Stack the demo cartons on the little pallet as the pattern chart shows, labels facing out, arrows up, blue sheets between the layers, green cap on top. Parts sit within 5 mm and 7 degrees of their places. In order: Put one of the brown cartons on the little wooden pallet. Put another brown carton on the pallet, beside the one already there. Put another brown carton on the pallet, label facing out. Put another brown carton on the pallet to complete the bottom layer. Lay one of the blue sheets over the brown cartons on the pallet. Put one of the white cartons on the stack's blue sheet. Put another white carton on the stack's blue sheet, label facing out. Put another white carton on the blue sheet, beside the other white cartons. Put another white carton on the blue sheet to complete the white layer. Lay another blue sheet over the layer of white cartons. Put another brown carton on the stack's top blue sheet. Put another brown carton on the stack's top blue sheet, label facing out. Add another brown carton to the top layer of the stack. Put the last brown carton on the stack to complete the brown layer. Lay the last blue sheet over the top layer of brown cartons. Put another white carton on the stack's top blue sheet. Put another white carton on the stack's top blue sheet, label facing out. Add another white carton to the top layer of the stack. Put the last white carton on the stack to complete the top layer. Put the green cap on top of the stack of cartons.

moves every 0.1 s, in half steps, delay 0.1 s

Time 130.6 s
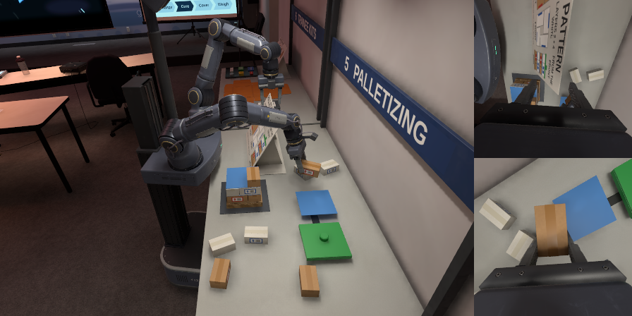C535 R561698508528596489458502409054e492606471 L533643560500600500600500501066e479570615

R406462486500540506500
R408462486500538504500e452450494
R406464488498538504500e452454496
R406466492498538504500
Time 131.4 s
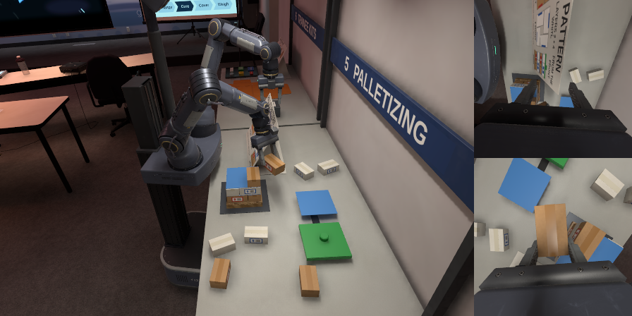C535 R523685504514596476416499445054e471584472 L533643560500600500600500501066e479570615

R408490516494538500500
R412496522494536500500
R410500526494538498500
R410504530494538498500
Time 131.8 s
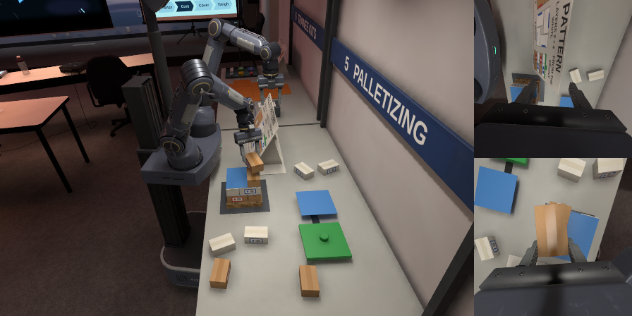C535 R504683507508595469404498471054e465578476 L533643560500600500600500501066e479570615

R416508534494534498500
R422510536494532498500e522500530
R442508528494524498500
R462506520496516500500
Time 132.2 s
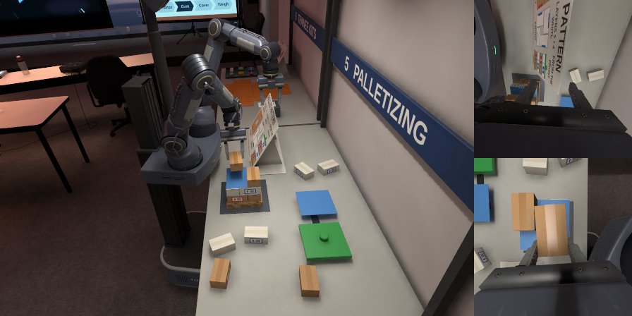C535 R487685514502593463400500495054e466576482 L533643560500600500600500501066e479570615

R480504510
R492502504500502500500
hold
R498498500
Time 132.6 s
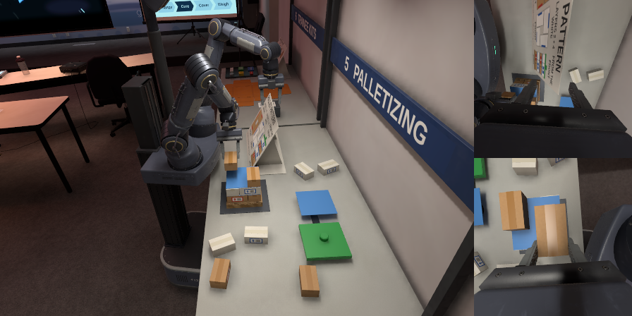C535 R484686516500593462400500500054e468576485 L533643560500600500600500501066e479570615

R498500500
R498514500
R498532500
R498544500
R498546500
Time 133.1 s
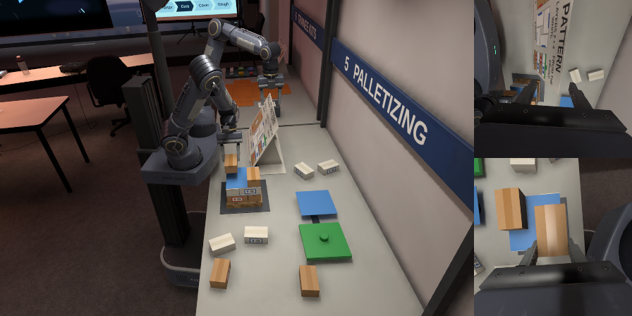C535 R484691516500593462400500500054e471578486 L533643560500600500600500501066e479570615

R498534500
R498522500
R498514500
R498508500500498498514
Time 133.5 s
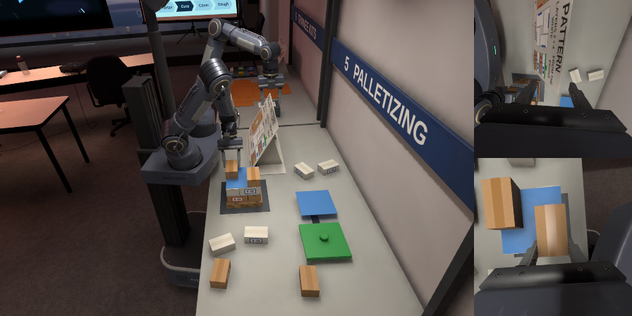C535 R484698516500593462400500500054e479582489 L533643560500600500600500501066e479570615

R498504500500498500512
R498500500500500500500
hold
hold
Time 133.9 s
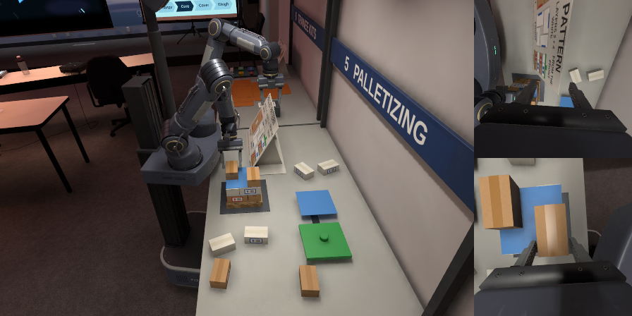C535 R484699515500593462400500499066e480583490 L533643560500600500600500501066e479570615

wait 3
R498480500
R498460500
R496442490502500500500
R496440474
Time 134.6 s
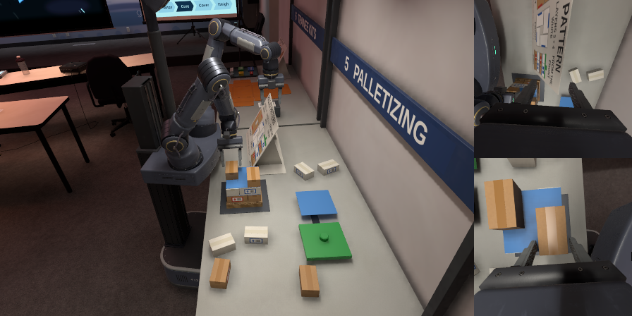C535 R484695515501593462400500499066e476580488 L533643560500600500600500501066e479570615

R492462440506502500500
R490494410510504498516
R488518392510506498500
R488526392510506498500
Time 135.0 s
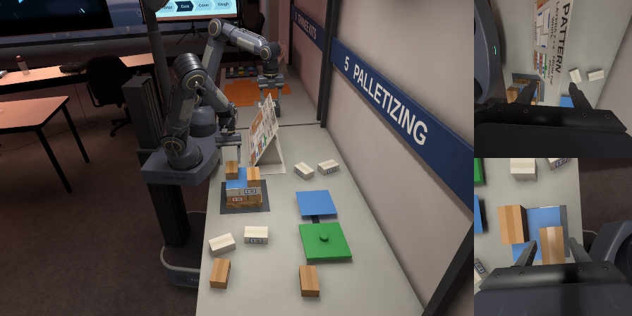C535 R483687504501594467400501500066e457574478 L533643560500600500600500501066e479570615

R488528394510504498500
R488530390510504498500
R488530392510504498500
R490530392510504498500
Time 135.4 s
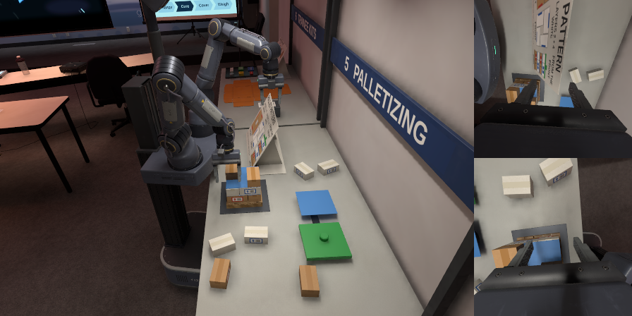C535 R481693481500597474400501504082e443573471 L533643560500600500600500501066e479570615

R490530392510504498500
R488530390510506498500
R488530390510506500500
R488528392510504500500e494530454
